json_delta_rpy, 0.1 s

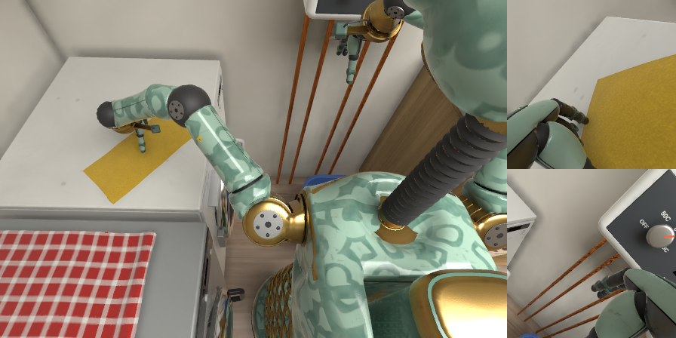R 395 17 1092, 0 0 -100, 100 0 0, 81, tips 13 -10 103, 18 89 104, 3 90 105. L 381 520 860, 0 4 -100, -98 -18 -1, 62, tips 11 12 102, 13 -90 103, 5 -36 62. Camera -115 217 1439, 56 -1 -83, 1 -100 2

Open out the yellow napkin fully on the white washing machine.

{"left": {"position": {"x": 0.0, "y": -2.2, "z": 0.0}, "rotation": {"roll": -0.3, "pitch": -0.1, "yaw": 4.0}, "grip": 0.57, "thumb": {"thumb_x": 0.8, "thumb_y": -1.3, "thumb_z": 0.2}}}
